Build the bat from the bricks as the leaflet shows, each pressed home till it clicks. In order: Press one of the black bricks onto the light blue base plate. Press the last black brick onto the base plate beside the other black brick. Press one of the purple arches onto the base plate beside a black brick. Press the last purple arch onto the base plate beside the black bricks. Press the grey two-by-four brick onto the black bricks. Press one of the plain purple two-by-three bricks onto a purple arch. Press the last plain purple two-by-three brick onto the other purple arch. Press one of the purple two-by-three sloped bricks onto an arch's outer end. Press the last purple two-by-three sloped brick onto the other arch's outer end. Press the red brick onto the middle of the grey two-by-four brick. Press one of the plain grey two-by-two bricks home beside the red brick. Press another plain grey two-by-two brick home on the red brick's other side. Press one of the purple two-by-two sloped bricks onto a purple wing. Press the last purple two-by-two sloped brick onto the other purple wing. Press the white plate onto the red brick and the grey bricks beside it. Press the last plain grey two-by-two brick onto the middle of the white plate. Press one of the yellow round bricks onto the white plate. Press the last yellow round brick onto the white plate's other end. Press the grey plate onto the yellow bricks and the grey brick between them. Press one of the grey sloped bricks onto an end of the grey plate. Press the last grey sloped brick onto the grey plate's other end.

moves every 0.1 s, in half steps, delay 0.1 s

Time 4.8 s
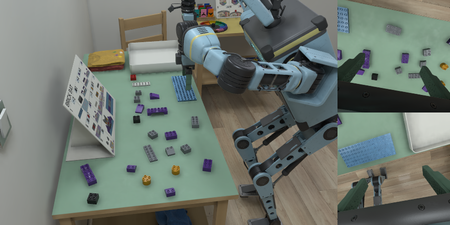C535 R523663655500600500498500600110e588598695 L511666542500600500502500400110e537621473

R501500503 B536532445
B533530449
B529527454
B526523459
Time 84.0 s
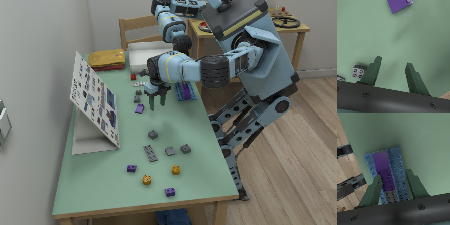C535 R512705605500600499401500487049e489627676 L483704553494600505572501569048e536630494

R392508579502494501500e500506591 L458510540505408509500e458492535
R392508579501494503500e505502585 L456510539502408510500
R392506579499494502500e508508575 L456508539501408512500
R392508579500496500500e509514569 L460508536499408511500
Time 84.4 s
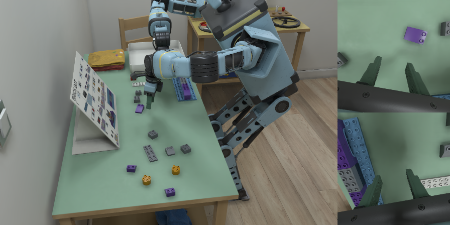C535 R488707622501600499402500482049e488629696 L475706561485599501512501599048e527629502

R392506579502496501500e509514558 L462508533497408510500
R394506580502494501500e508512546 L466508528495408511500
R397508579500494500500e508516537 L472508526493408510500e471502537
R408508569499494502500e506516525 L476506522493408510500e459508565
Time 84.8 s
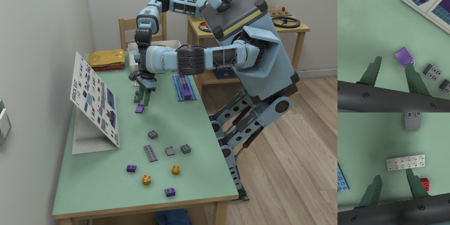C535 R465708639501600499402501478049e490632709 L466708568482597487446501584048e517629514

R424510554501494503500 L482508518490412506500e461502570
R453516533 L489510513492432503500
R477518515 L492510507496454503500
R494514504500498500500 L496510505499476502500
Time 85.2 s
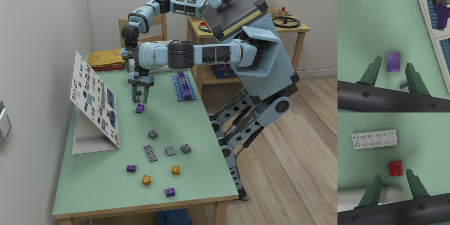C535 R448711652501600499403500475049e491636712 L462710572491595471406501534048e508631529

L499506502
hold
hold
hold
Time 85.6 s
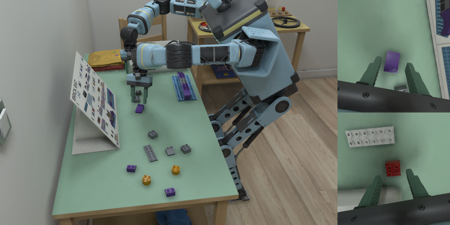C535 R448712652501600499403501474049e491637712 L462711572492595470404501527048e508632530

hold
R499518497500512500500 L500518500500498500500
R502534496500522500500 L500536500
R502540496500520500500 L501540498500498500500
R502532496499514502500 L501532498500498500500
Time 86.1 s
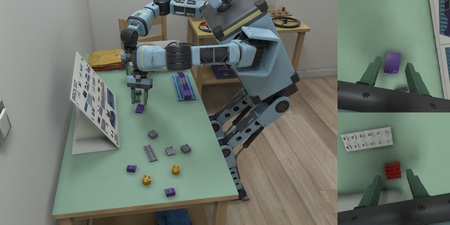C535 R448716651501600499402501482049e490638712 L462715572493595470404501526048e507634530

R501522498 L500524500
R500516500500502500500 L500516500
hold
R500502500 L500502500
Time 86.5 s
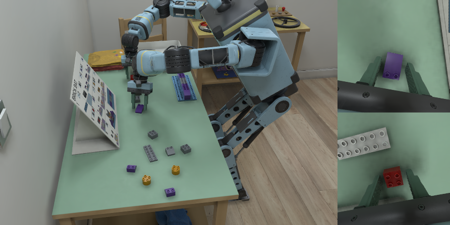C535 R448721651500600499401500488049e490641711 L462720572493595470403501525048e506637531

hold
hold
R499500502500500500460 L500500500500500500460
R500500500500500500460 L500500500500500500460
R500500500500500500460 L500500500500500500460
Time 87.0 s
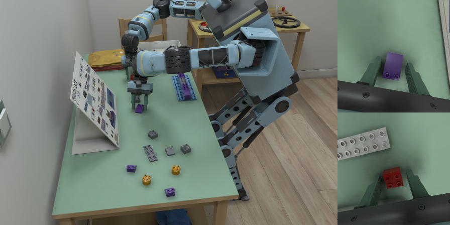C535 R448721651500600499401500488045e490642711 L462721572493595470403501526042e506637531

R500500500500500500469 L500500500500500500469
R500498500 L500496500
R502488501 L500480500500504500500
R504474502 L502460505500514500500
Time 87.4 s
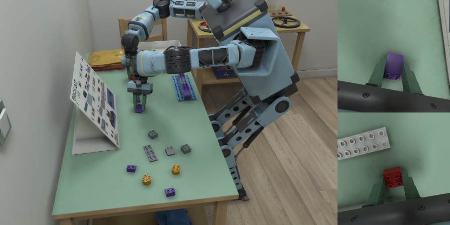C535 R448721651500600499401500488031e490642711 L462720572493595470403501526031e506637531

R514450507e506464514 L514440527500548500500
R525434512 L531434555500580500500
R531430518 L550450585500594500500e505456507
R531440518 L564476605500598500500e498468523
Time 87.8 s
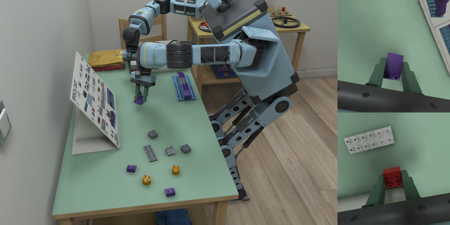C535 R451712652500600499401500488031e492635715 L465709578483595474417500556031e508630529

R522458513 L570488617500600500500
R513474506 L573490618500598500500
R505488503 L574490617501598498500
L574490617501598498500e488488552
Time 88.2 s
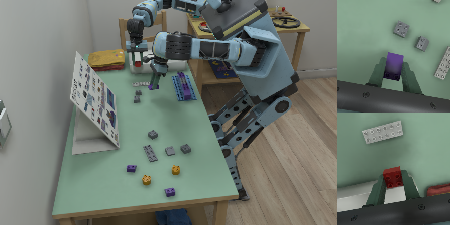C535 R456702655500600499401500488031e495630720 L480705602470595492477501597031e507625536

L576492617500598500500
L578490618500598500500
L579492617501598498500e489504564
R500500500 L576492613501598498500e492504567
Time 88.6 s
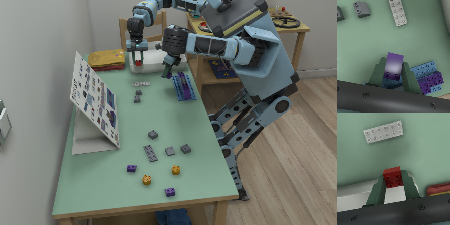C535 R456701656500600499401500488031e495630720 L496703628472595513549502587031e504624548

L570500599501596498500e492516561
L561512581501594498500e493524550
L537532552502572501500
L517548524502546501500
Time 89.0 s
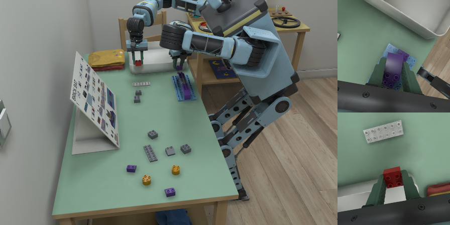C535 R456701656500600499401500488031e495630720 L512703649489595528594501533031e502626562

L505540507500524500500
L502526501
L499512497
L499504497
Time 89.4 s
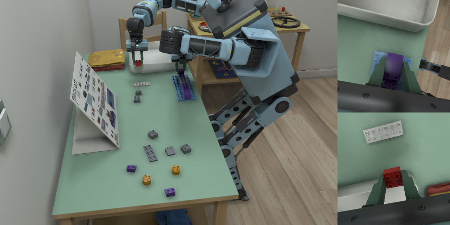C535 R456701655500600499401500488031e495630720 L514711653495595530599501511031e501633565

hold
hold
L499502497
L500504496501498498500
L501506494
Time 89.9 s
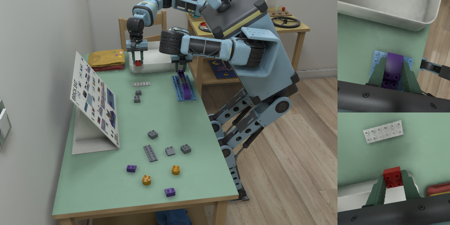C535 R456701656500600499401500488031e495630720 L514712652495595530599501511031e501633565

L500506496
L501504498
L500504500
L500504500
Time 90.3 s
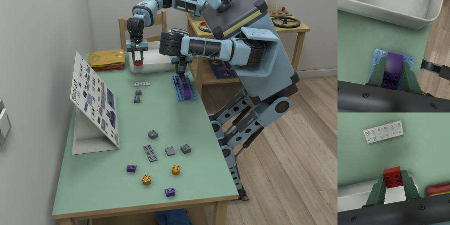C535 R456701656500600499401500488031e495630720 L514713651496595530599501512031e501634564

hold
L500502500
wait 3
L502500501
hold
L502502501
